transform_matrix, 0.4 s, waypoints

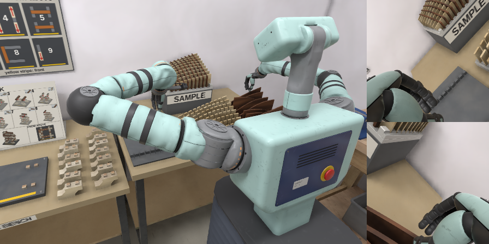R 655 -367 144, 3 0 -100, 100 -5 3, 12, tips 12 27 104, 17 51 105, 3 51 105. L 461 241 221, 1 0 -100, -100 0 -1, 12, tips 13 -27 105, 18 -51 105, 3 -52 105. Base. Camera -317 493 658, 77 -36 -52, -40 -92 4
right matrix: 0.047 0.998 0.029 0.655 0.999 -0.047 0.000 -0.367 0.001 0.029 -1.000 0.144; gripper: 0.012; thumb: 0.012 0.027 0.104; index: 0.017 0.051 0.105; middle: 0.003 0.051 0.105
left matrix: -0.001 -1.000 0.007 0.461 -1.000 0.001 -0.001 0.241 0.001 -0.007 -1.000 0.221; gripper: 0.012; thumb: 0.013 -0.027 0.105; index: 0.018 -0.051 0.105; middle: 0.003 -0.052 0.105
base: 0.000 0.000 0.000

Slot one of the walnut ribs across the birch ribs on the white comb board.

right matrix: 0.048 0.998 0.035 0.661 0.999 -0.048 -0.003 -0.366 -0.001 0.035 -0.999 0.139; gripper: 0.013; index: 0.017 0.052 0.105; middle: 0.003 0.052 0.106
left matrix: 0.009 -1.000 0.011 0.461 -1.000 -0.009 0.004 0.242 -0.004 -0.011 -1.000 0.222; thumb: 0.012 -0.028 0.105
base: 0.000 -0.001 0.000
